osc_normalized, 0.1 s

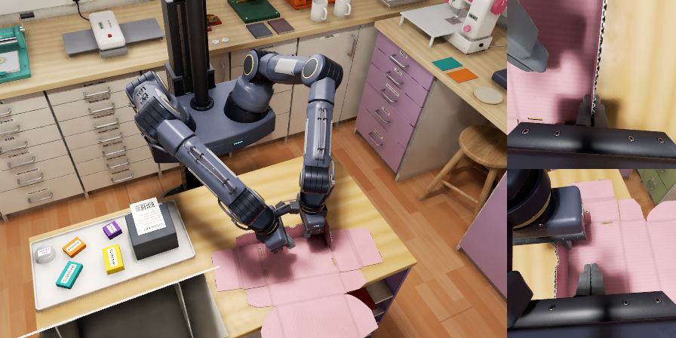R 658 18 67, 11 53 -84, 98 -20 0, 0. L 616 97 18, 2 0 -100, -98 20 -2, 3. Base. Camera 1211 -355 1051, -62 29 -73, 40 92 2

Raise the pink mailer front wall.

[-0.118, -0.004, 0.041, -0.001, -0.001, 0.030, 0.91, -0.108, 0.025, 0.000, 0.000, -0.002, 0.011, 0.99, 0.000, 0.000, 0.000]
